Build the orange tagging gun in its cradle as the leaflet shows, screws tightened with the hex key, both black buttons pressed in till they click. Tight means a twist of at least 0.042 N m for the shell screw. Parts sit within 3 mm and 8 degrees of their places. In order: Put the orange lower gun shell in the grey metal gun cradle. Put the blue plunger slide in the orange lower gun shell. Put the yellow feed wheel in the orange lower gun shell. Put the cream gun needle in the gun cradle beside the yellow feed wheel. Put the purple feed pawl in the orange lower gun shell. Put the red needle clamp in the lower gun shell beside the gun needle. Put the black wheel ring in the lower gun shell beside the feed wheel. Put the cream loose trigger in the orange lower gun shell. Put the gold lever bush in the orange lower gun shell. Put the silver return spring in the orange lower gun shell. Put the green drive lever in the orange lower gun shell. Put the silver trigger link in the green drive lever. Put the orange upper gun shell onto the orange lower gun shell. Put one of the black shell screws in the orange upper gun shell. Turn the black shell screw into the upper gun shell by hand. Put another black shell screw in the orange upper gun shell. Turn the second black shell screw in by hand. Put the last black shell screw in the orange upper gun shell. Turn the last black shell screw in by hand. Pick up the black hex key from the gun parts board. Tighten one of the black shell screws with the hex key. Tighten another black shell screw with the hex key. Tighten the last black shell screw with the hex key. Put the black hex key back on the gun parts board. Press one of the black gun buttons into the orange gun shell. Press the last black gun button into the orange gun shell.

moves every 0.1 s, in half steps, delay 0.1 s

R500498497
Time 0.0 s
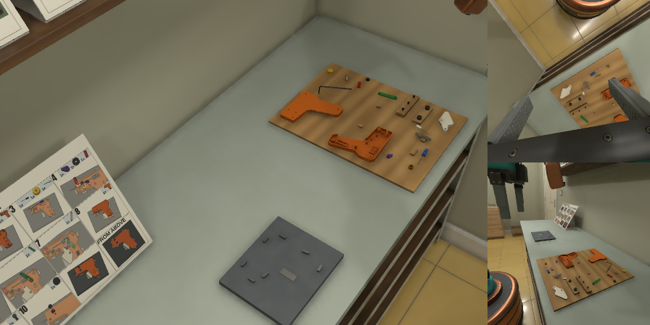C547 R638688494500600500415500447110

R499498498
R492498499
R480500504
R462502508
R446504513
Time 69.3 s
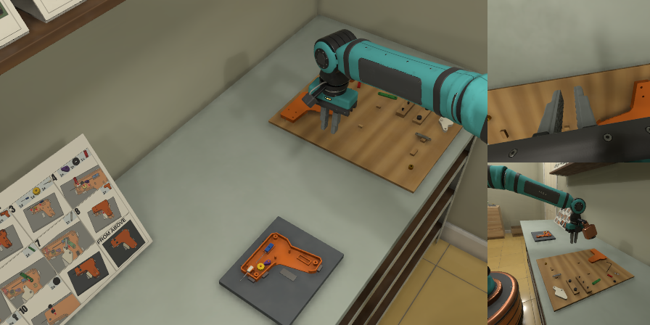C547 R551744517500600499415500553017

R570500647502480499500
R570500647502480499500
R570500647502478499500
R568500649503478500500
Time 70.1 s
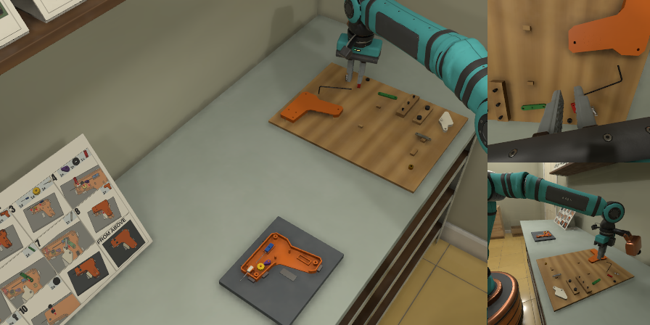C547 R572745562500600499406500533017

R529550564503488500500
R514550533503492500500
R506538511
R501520502502498499500
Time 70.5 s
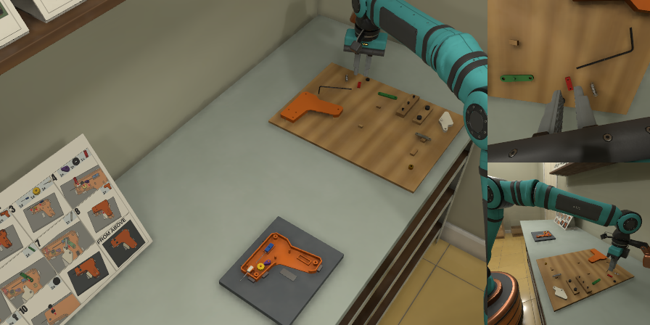C547 R577753573500600500403500526017

hold
hold
hold
hold
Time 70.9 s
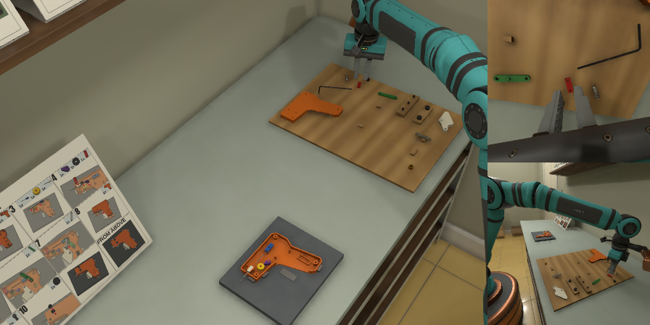C547 R577755573500600500403500526017

hold
R499498496
R496498495
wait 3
R499508496
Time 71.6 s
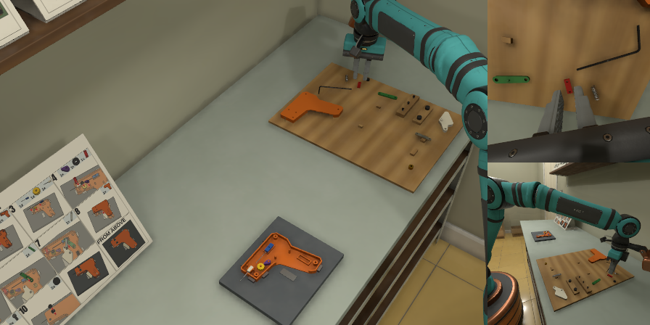C547 R577755573500600500403500526017

R499518496
R499526496
R500526497
R500520497
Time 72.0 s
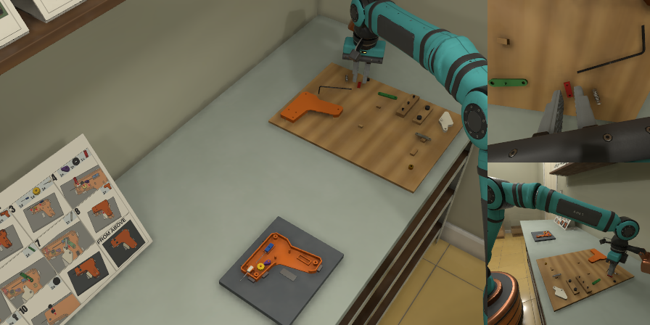C547 R577759573500600500403500526017

R500514497
hold
R499504498
hold
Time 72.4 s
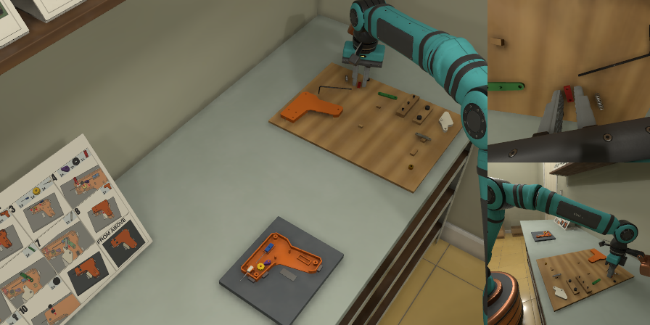C547 R577761573500600500403500526017

hold
hold
hold
R500496497500500500491
hold
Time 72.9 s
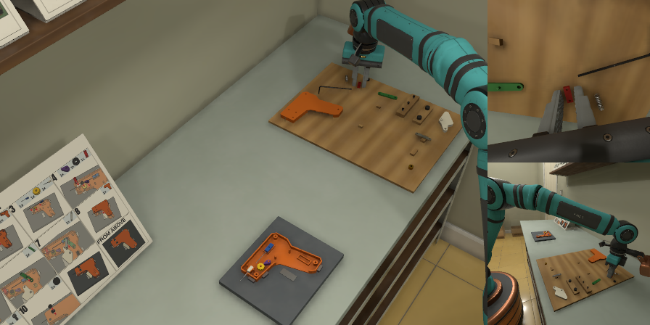C547 R577762573500600500403500526014

hold
R500498497500500500497
R500494497
R500490497
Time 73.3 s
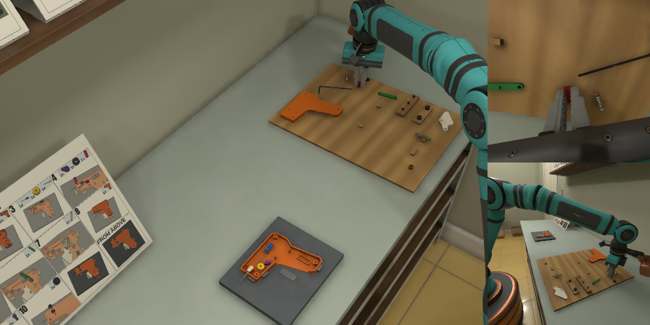C547 R577761573500600500403500526008

R499482498
R499474498
R499468498
R500468497
